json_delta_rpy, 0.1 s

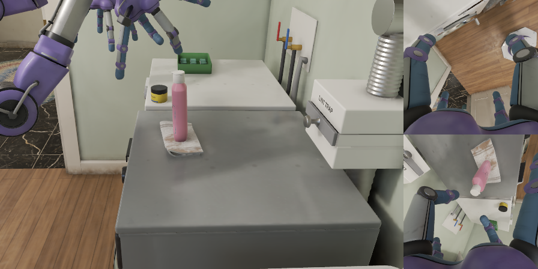R 689 -327 291, 54 -6 -84, 11 99 0, 80, tips 0 -50 179, 146 0 157, 0 50 178, -146 0 157. L 754 182 195, 0 8 -100, -26 -96 -7, 195, tips 0 110 179, 110 0 179, 0 -110 179, -110 0 179. Camera 151 -1139 529, 56 69 -46, 79 -62 3

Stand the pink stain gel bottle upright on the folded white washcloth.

{"right": {"position": {"x": 0.0, "y": 0.1, "z": 0.0}}, "left": {"position": {"x": 0.0, "y": 0.1, "z": 0.0}}}
